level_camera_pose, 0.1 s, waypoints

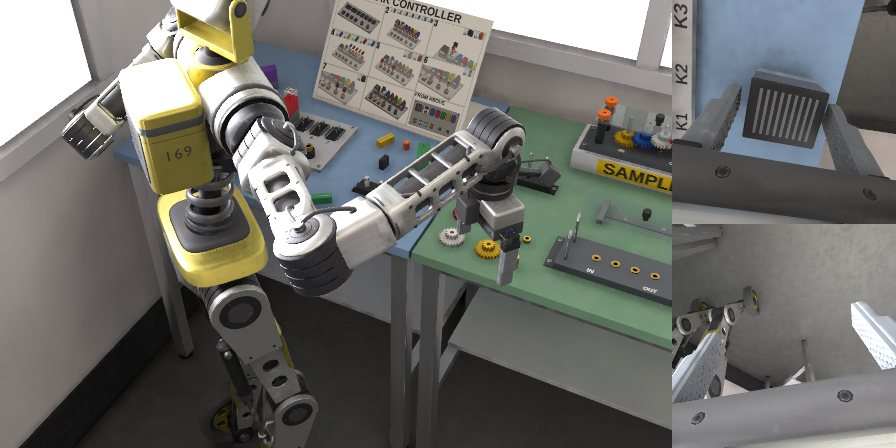R 184 881 918, 0 100 0, 38 0 -92, 110. L -385 1184 1627, 18 98 -11, -52 0 -85, 71. Base. Camera 1232, -3 67 75, 100 4 0
R546720480500600500538500408110 L404796657518598489448500415071 B500500500

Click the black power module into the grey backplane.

L404796657518598489449500414016
